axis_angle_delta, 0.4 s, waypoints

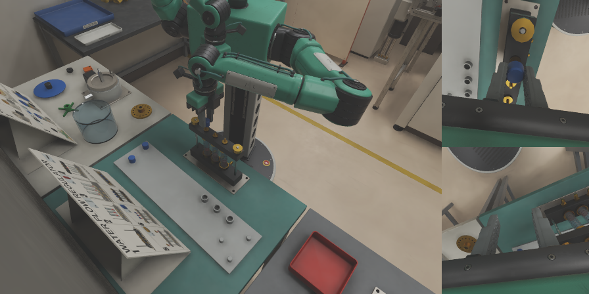R 291 25 251, 0 0 -100, 52 85 0, 44. L 476 83 209, 0 0 -100, -96 29 0, 23. Camera 1052 388 826, -60 -26 -75, -42 91 2

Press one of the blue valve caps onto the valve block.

right position: 0.0 0.0 0.0
left position: 0.0 -0.1 -0.4; gripper: 0.0
